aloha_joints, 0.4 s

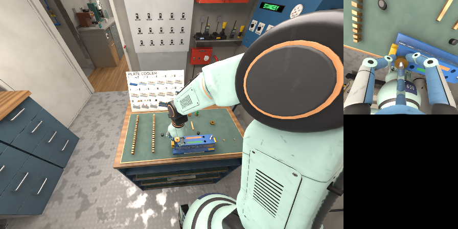R joints -23 16 124 -3 36 123, 359 149 109, 0 0 -100, -15 -99 0, 25, tips 0 -19 146, 18 10 146, -18 11 147. Torso joints 321. Base. Head -5 49. Camera 46 204 680, 66 -5 -75, -8 -100 0
[-0.394, 0.279, 2.170, -0.047, 0.631, 2.153, 0.18, 0.000, -0.019, 0.146, 0.018, 0.010, 0.146, -0.018, 0.011, 0.147, 0.321, 0.000, 0.000, 0.000, -0.080, 0.849]

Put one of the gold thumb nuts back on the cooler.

[-0.390, 0.282, 2.166, -0.042, 0.632, 2.853, 0.07, 0.000, -0.004, 0.139, -0.001, -0.002, 0.134, 0.002, -0.003, 0.135, 0.321, 0.000, 0.000, 0.000, -0.080, 0.849]
